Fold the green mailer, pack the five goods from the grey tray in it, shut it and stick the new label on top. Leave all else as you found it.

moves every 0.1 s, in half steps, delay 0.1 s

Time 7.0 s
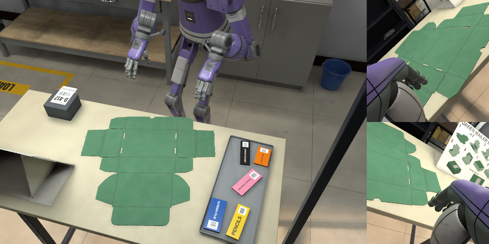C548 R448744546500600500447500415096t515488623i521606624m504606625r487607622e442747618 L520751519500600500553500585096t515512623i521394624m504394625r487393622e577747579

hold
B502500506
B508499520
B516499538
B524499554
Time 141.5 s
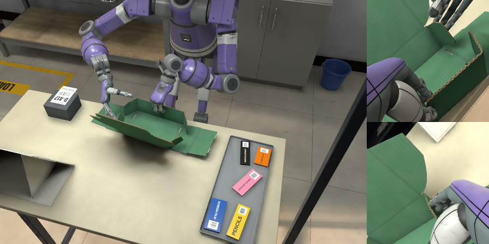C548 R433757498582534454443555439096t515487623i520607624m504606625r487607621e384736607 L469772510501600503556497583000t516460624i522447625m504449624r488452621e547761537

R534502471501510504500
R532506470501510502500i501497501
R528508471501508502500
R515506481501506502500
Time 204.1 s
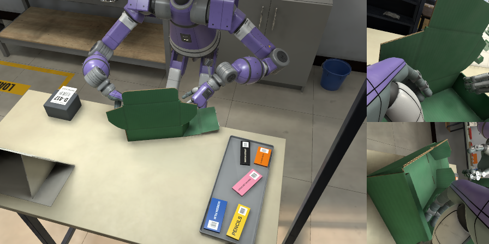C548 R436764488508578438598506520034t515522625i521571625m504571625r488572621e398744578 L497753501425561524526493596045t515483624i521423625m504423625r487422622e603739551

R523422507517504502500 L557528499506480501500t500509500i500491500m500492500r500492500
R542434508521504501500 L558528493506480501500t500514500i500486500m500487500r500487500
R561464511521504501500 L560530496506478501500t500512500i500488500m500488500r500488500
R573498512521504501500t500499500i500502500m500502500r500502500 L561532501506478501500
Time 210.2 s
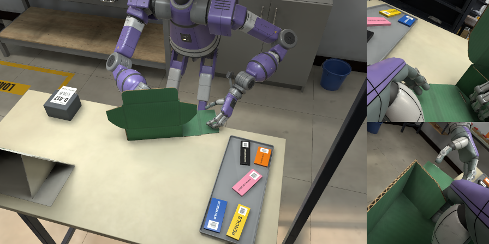C548 R481782500500600500600500510052t515513625i521581625m504580625r487580621e422746556 L526776503418557503496489599076t514498624i521408625m504408625r486403621e616730578

L546500533490504513500r499501501
L545508536487506515500r502503501
L545512536485506517500r503504500
L541514537483506518500
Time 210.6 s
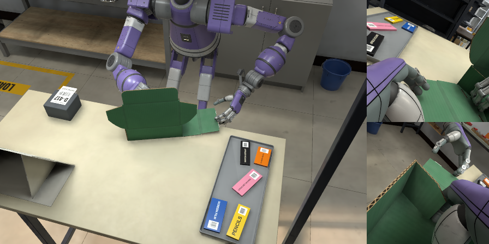C548 R481782500501600500600499510051t515514624i521580625m504580625r488581622e422746557 L537776510413549500500498600076t514498624i521408625m504408625r486405622e622712578

R498510501t500500501r500499499 L525524532482506519500
L511536527480508520500
L503540520479508522500
Rt500499500i499499500m500501500 L500538520480506520500
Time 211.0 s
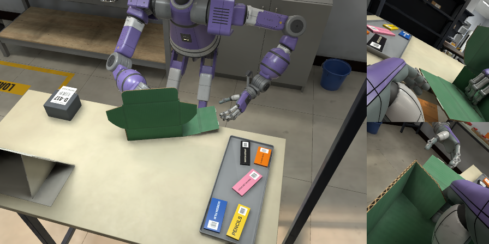C548 R481782500500600500600500509051t515514624i521580625m504580625r488581621e422746557 L541780516408538499503510599076t514498624i521408625m504408625r487407621e621712575

Rt500499500 L497526515489504511500
Rr499499500
hold
Rm500501501
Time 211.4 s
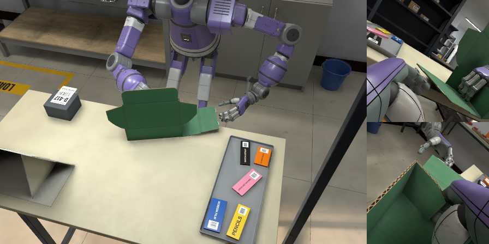C548 R481782500500600500600500510051t515514624i521580625m504580625r488581621e422746557 L541785519404529498505520598076t514498624i521408625m504408625r487407621e619722576

Rt501498501
Rr500498500 L492506499
L486510498
Rt501498500 L483512498
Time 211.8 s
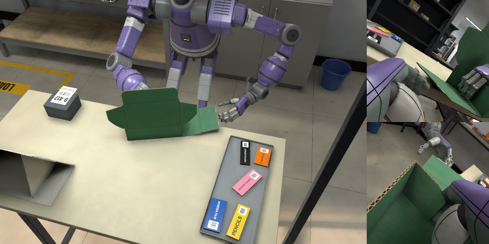C548 R481782500500600500600500510051t515514625i520580625m504580625r487581621e422746557 L540786519405530499505520598076t514498624i521408625m504408625r487407621e619722577

Ri501500500 L480512498
Rr501499500 L470508498
Rt501497500 L462504497
L458500497500500500500
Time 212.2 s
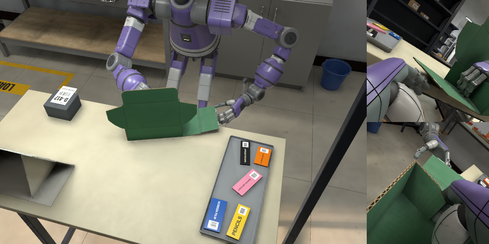C548 R481782500500600500600500510051t515514625i521580625m504580625r488580621e422746557 L534788519404529499505520598076t514498624i521408625m504408625r487407621e617727578

L459496496
L469484496
L483470498
Rt500497500m499502500r499500500 L490462497
